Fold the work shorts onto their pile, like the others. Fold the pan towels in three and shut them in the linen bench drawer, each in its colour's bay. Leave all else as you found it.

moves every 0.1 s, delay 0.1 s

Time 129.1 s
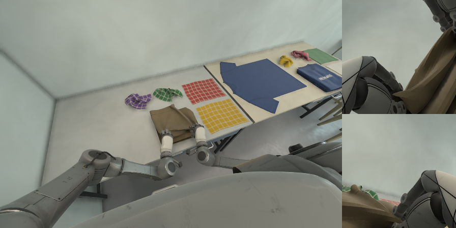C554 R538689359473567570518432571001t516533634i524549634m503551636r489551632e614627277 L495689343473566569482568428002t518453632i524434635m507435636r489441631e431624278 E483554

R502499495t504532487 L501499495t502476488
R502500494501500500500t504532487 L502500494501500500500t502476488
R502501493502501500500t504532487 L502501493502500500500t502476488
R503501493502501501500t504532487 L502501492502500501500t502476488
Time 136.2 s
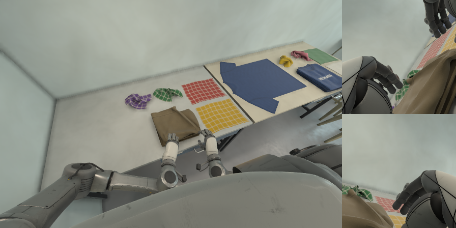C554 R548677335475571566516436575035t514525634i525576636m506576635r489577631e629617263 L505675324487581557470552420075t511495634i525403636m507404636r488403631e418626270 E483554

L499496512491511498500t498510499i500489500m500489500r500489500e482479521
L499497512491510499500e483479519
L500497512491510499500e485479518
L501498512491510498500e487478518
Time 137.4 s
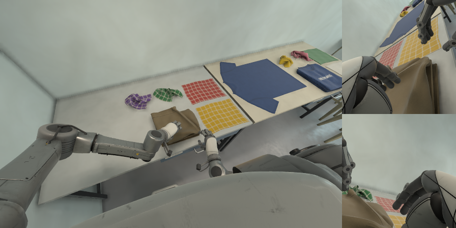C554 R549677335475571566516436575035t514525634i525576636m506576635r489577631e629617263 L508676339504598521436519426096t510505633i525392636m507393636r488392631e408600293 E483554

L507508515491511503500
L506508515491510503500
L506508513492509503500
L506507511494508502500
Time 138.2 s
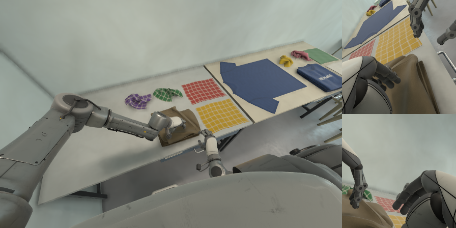C554 R548677335475571566517436575035t514525634i525576636m506576635r489577631e629616263 L513683348500600500419500441096t510505633i525392636m507393636r488392631e424582310 E483554

hold
hold
hold
L499500499
L499503499
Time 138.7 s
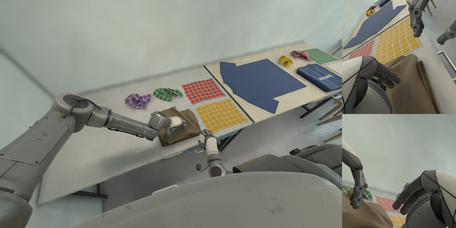C554 R548677335475571566516436575035t514525634i525576636m506576635r489577631e629616263 L513683348500600500419501441096t510505633i525392636m507393636r488392631e424582310 E483554

L499504499
L500505499
L499505499
L499505498
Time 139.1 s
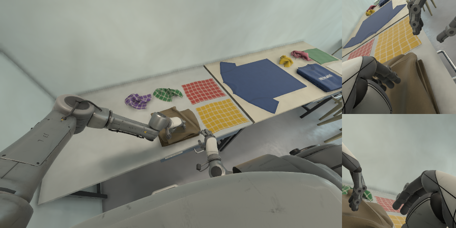C554 R548677335475571566516436575035t514525634i525576636m506576635r489577631e629616263 L513685348500600500419501441096t510505633i525392636m507393636r488392631e424584309 E483554

L499505498
L500505499501500501500
L500505500
L500505499500500500500
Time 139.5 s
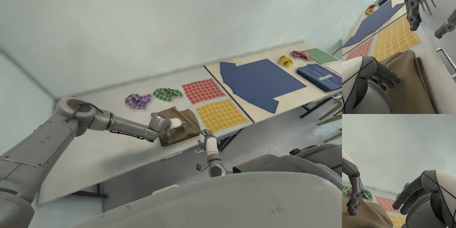C554 R548677335475571566516436575035t514525634i525576636m506576635r489577631e629616263 L513687348500600501419500441096t510505633i525392636m507393636r488392631e425586308 E483554

L499505499
L499505499
L499505499
L500505499
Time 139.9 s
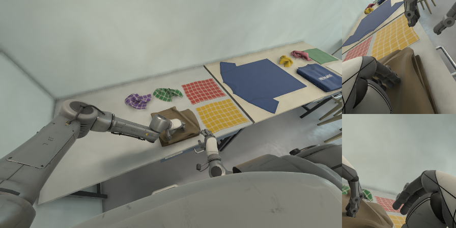C554 R548677335475571566516436575035t514525634i525576636m506576635r489577631e629616263 L513690348500600500419500441096t510505633i525392636m507393636r488392631e426588307 E483554

L500505499
L499505499
L499505498
L499506498
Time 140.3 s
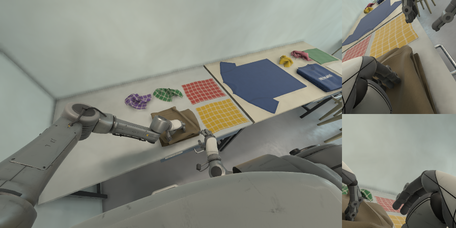C554 R548677335475571566516436575035t514525634i525576636m506576635r489577631e629616263 L513692349500600500419500441096t510505633i525392636m507393636r488392631e427590307 E483554

L499505499t500500501
L499499499
Li500501500
hold
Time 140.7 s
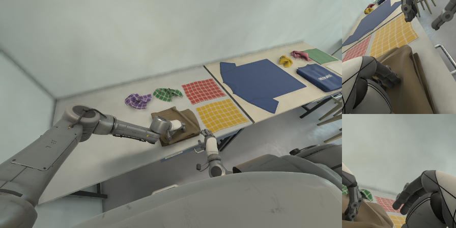C554 R549677335475571566516436575035t514525634i525576636m506576635r489577631e629617263 L513692349500600501419501441096t509505634i525393636m507393635r488392631e426591307 E483554

hold
L499500498m499499500
Lt500500499
L499500499i500501500m499500500r500502500
L499495499t500496501i500504501m500502500r500505500
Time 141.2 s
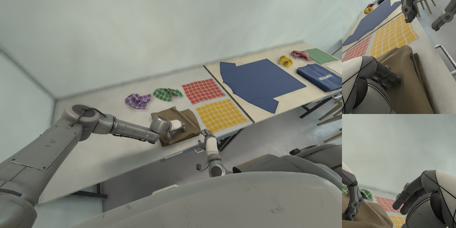C554 R548677335475571566516436575035t514525634i525576636m506576635r489577631e629616263 L513692349500600501419500441096t509505634i525393635m506393635r488392631e426590307 E483554

L499490500t500491502i500507501m500504500r500507500
L498484502t500494501i500505501r500506500
L496479505t499498500i500501500m500501500
L495479508t499507498i500494499m500496500r500493500
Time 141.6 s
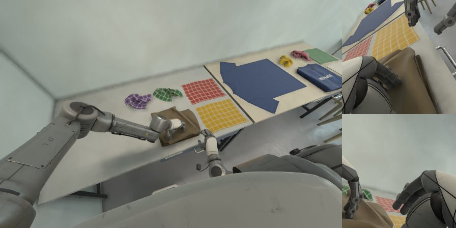C554 R548677335475571566516436575035t514525634i525576636m506576635r489577631e629616263 L512687349500600501419500441084t510498635i525399636m506396635r488399631e425585309 E483554

L495482512
L493485516
L491487521
L489488524
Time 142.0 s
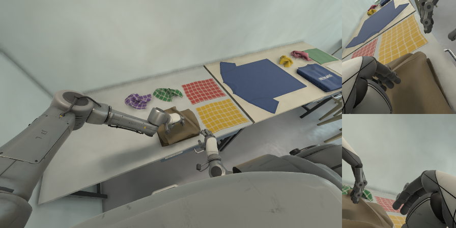C554 R548677335475571566516436575035t514525634i525576636m506576635r489577631e629616263 L510680356500600501419500441096t509505634i525393635m506393635r488392631e425577312 E483554

L488489526
L486491528
L486492529
L487495528
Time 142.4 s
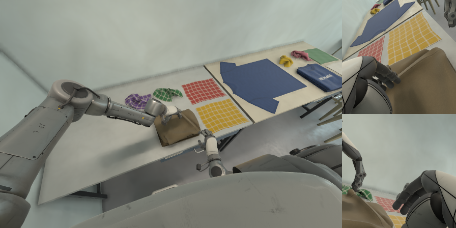C554 R548677335475571566516436575035t514525634i525576636m506576635r489577631e629616263 L505677366500600500419500441096t509505633i525393635m506392635r488392631e427572314 E483554

L488497527
L488499526
L488501525
L488502525
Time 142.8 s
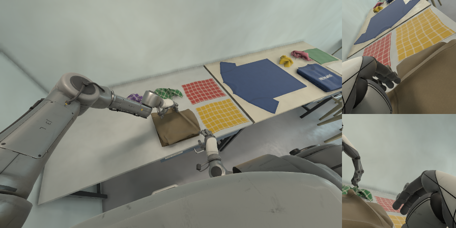C554 R548677335475571566517436575035t514525634i525576636m506576635r489577631e629616263 L500676378500600500419500441096t509505633i525393635m506392635r488392631e433568316 E483554

L489503525
L490504523e523519495
L492505519e518528491
L494504513e513528490
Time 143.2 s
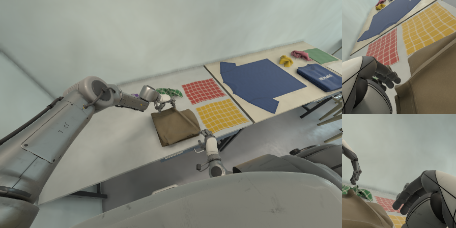C554 R548677335475571566517436575035t514525634i525576636m506576635r489577631e629616262 L495678389500600500419500441096t509505633i525393635m506392635r488392631e443572316 E483554

L496503507e510525490
L497501502e505516493
Le501507496
hold
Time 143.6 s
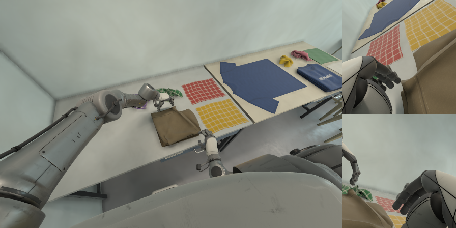C554 R548677335475571566516436575035t514525634i525576636m506576635r489577631e629616262 L493680394500600500419500441096t509505633i525393635m506392635r488392631e447581313 E483554

hold
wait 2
L499498497
L498497496
hold
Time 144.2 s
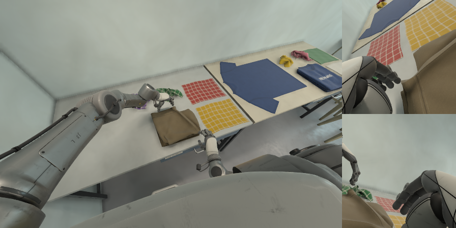C554 R548677335475571566516436575035t514525634i525576636m506576635r489577631e629616262 L493680394500600501419500441096t509505633i525393635m506392635r488392631e447581313 E483554

hold
hold
L500500496
L501500495
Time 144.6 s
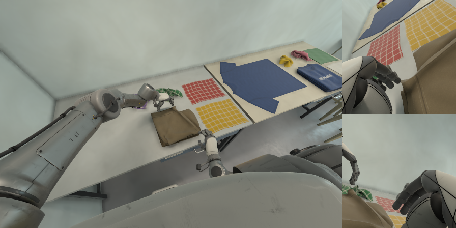C554 R548677335475571566516436575035t514525634i525576636m506576635r489577631e629616262 L493679394500600501419500441096t509505633i525393635m506392635r488392631e446580313 E483554

L502501494e500506498
L503501494e499507497
L503502493
L502502494
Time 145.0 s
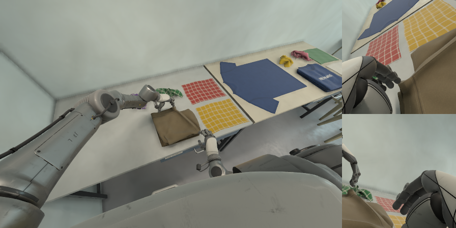C554 R548677335475571566516436575035t514525634i525576636m506576635r489577631e629616262 L495680392500600501419500441096t509505633i525393635m506392635r488392631e445581313 E483554

L502502494
L502500494
hold
L499498498500499499500
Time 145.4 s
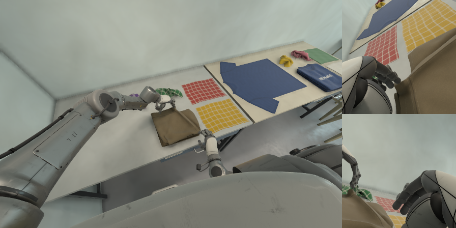C554 R548677335475571566516436575035t514525634i525576636m506576635r489577631e629616262 L496681390500600501419500441096t509505633i525393635m506392635r488392631e444581313 E483554

L499499498
L499499498500500500500
hold
hold
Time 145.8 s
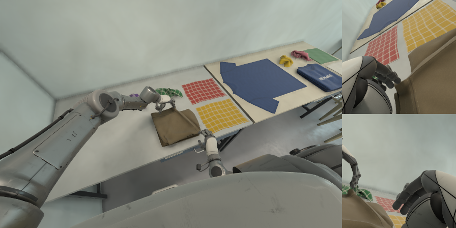C554 R548677335475571566516436575035t514525634i525576636m506576635r489577631e629616262 L496682390500600500419500441096t509505633i525393635m506392635r488392631e444581313 E483554

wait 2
L499499498
R499500499 L499500498
R499501499
R500502499 L499501497
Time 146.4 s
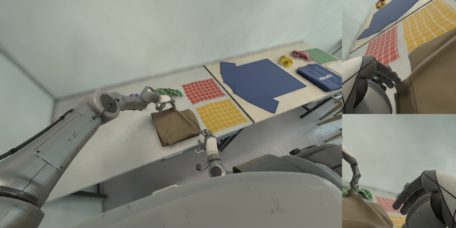C554 R548677335475571566516436575035t514525634i525576636m506576635r489577631e629616262 L496682391500600500419500441096t509505633i525393635m506392635r488392631e445582313 E483554

R500502499e500503501 L499501497e499507498
R499502499e501504501 L499502497e499508499
R499502498e501504501 L499502498e501506499
R499502498e500504501 L499502499e502506499
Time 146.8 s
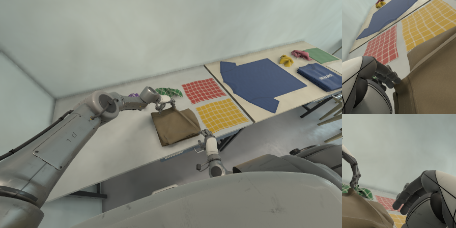C554 R548677335475571566516436575035t514525634i525576636m506576635r489577631e629616263 L496682390500600500419500441096t509505633i525393635m506392635r488392631e444582312 E483554

R500503499e500504501 L499502498e502506499
R500503499e500504501 L499502498e502506499
R499503499e500504501 L499503498e502507499
R499504499e499505501 L499504497e502508499
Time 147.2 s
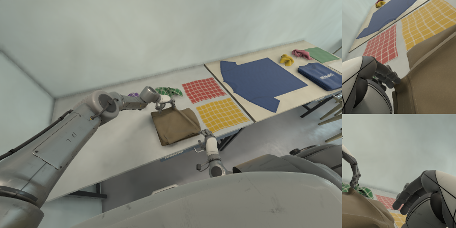C554 R548677335475571566516436575035t514525634i525576636m506576635r489577631e629616263 L496681391500600500419500441096t509505633i525393635m506392635r488392631e444582313 E483554

R499504499e499505501 L499504498e502507499
R500504499e500505501 L499503498e502507499
R500504499e500505501 L500503498e502508499
R499504499e500505501 L499504498e502508499
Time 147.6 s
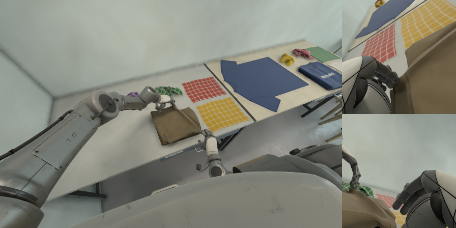C554 R549677335475571566516436575035t514525634i525576636m506576635r489577631e629616262 L496682390500600500419500441096t509505633i525393635m506392635r488392631e444582313 E483554

R499504498e499506501 L499504498e502508499
R499504498e500505501 L499504498e502507499
R500505499e500505501 L499503498e502507499
R500505499e499505501 L500504497e502507499
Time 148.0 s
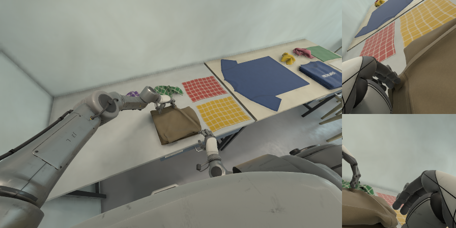C554 R548677335475571566516436575035t514525634i525576636m506576635r489577631e629616262 L496682390500600500419500441097t509505633i525393635m506392635r488392631e444582313 E483554

R499504499e499505501 L499504498e502507499
R499503499e500505501 L499503498e503507499
R499503499e500504501 L499503498e502507499
R500503499e500504501 L499503498e502507499
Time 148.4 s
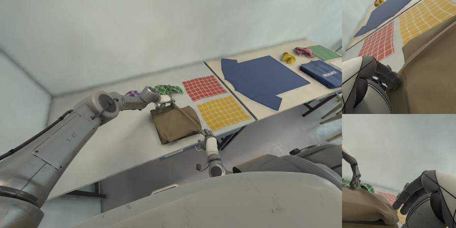C554 R548677335475571566516436575035t514525634i525576636m506576635r489577631e629616262 L496682390500600500419500441097t509505633i525393635m506392635r488392631e444582313 E483554

R500503499 L499503498
R499503499 L499502498
R499503499e499504501 L499502497e502505499
R499502499e500504501 L499502498m500501500e501504500
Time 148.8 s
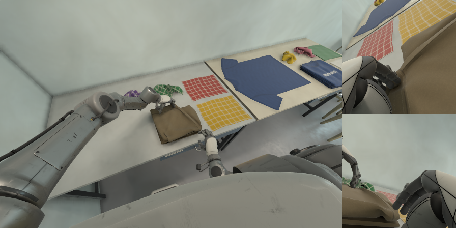C554 R548677335475571566516436575035t514525634i525576636m506576635r489577631e629617263 L496682391500600500419500441097t509506633i525392635m506392635r488392631e444583312 E483554

R500501499 L499502498e502504500
R500499499 L499499498500500500500t500499500m501501500e502502499
hold
hold
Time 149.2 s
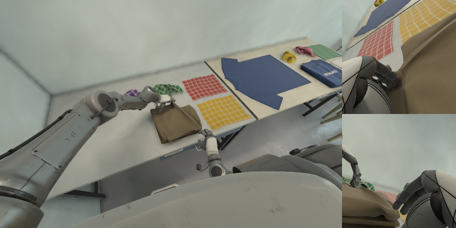C554 R549677335475571566516436575035t514525634i525576636m506576635r489577631e629617263 L496681391501600501419501441097t509506633i525393635m507393635r488392631e444582313 E483554

hold
R499499499 L499499498t500499501
Rt500499500i500501500m500501500r500502500
R499498498t499495500i500505500m500505500r500505500 L499496497
R500497497t499493500i500507500m500506500r500507500 L498492496i499501500
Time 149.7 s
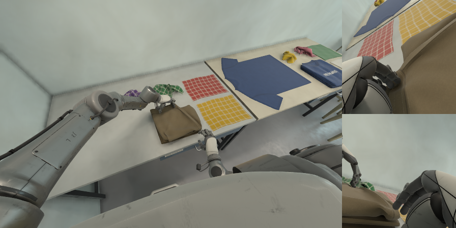C554 R548677335475571566516436575035t514525634i525576636m506577635r489577631e629617263 L496681391501600501419501441097t509505634i525393635m507392635r488392631e444582313 E483554

R501496495i500505500r500505500 L496486495m500501501
R501494493 L496479494e484480506
R502493492 L496475492m499500500
R502493491 L496475490t500501499i501499500
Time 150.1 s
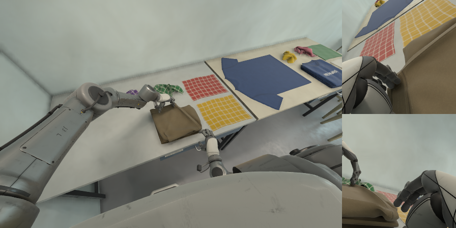C554 R549676333475571566517436575048t513519634i525583636m506582635r489583631e630616261 L495676389500600501419501441095t510504634i524394635m507393636r488392631e438575315 E483554

R502494492500499499500 L495477488500498500500
R502497492500499498500 L495480487501495499500
R501497492501499497500 L495482485503493497500
R500496492501499497500 L496482483503492496500
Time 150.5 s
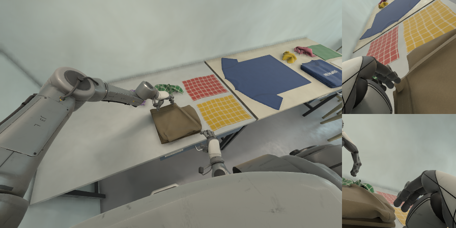C554 R550674330475571566515436575048t513518634i525583636m506583635r489584631e632614260 L493667385500600502422502438096t510505633i525393635m506393635r488392631e429563317 E483554

R501496493501498497500 L495483480503491497500
R502498493500498497500 L496484479503491497500
R503498494500499497500 L496484477503492497500
R503498494501499497500 L496485475503492497500
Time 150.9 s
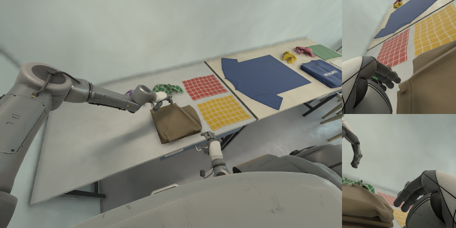C554 R551673328477572566510435575048t513518634i525583636m506583635r489584631e634612259 L492660378504600508431509428096t509505633i525393635m506393635r488392631e416559314 E483554

R502498494501499497500 L495486473503492497500
R501498493500499497500 L495488472503491497500
R501497494500498497500 L495489471503491497500
R502497495501498497500 L495490469503492497500
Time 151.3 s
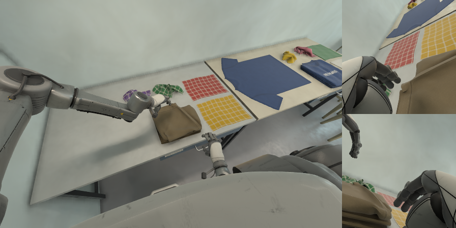C554 R552672325479572566506434575048t513518634i525583636m506583635r489584631e635611258 L491653368507599514441515421096t509505633i525393635m506393635r488392631e405559309 E483554

R502498495501499498500 L496492467503492497500
R502499494500499498500 L496494465503492497500
R501499495500499497500 L496496466503492498500e489511491
R501499496501499497500 L497498469502493498500
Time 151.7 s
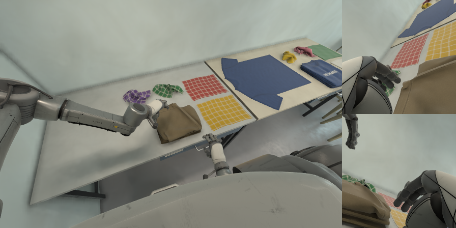C554 R554671323480573566502433575048t513518634i525583636m506583635r489584631e636609258 L489649353510597521454523414096t509505633i525393635m506393635r488392631e395565303 E483554

R501499497501499498500 L497500475502495499500
R501499497500499499500 L498501481501497499500
L499501488500498500500
L499500495500499500500
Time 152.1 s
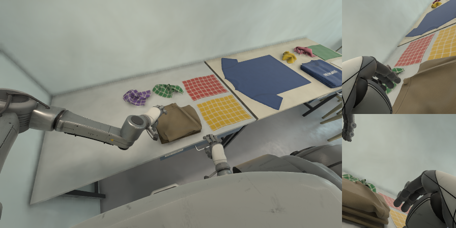C554 R554671323481573566499433574048t513518634i525583636m506583635r489584631e637608258 L489649344510597524460526412096t509505633i525393635m506393635r488392631e393569300 E483554

R499499499
hold
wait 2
L500499499
L500500500
